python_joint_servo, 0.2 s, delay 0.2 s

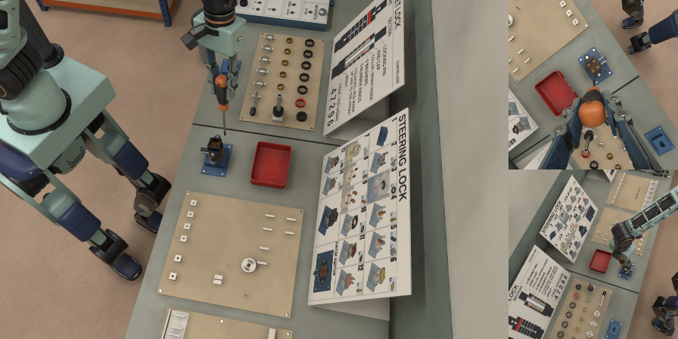R joints -9 24 40 107 -26 62 -28, 385 262 1047, 5 -14 -99, -100 1 -5, 31. Torso joints 398. Base. Camera 762 -244 1768, -24 42 -87, 87 50 0
arm.servo_j([-0.166, 0.412, 0.691, 1.862, -0.453, 1.075, -0.492])
arm.gripper.move(0.031)
torso.move(0.398)
base.move(0.000, 0.000, 0.000)

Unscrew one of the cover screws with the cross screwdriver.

arm.servo_j([-0.231, 0.332, 0.543, 1.875, -0.312, 1.051, 0.170])
arm.gripper.move(0.022)
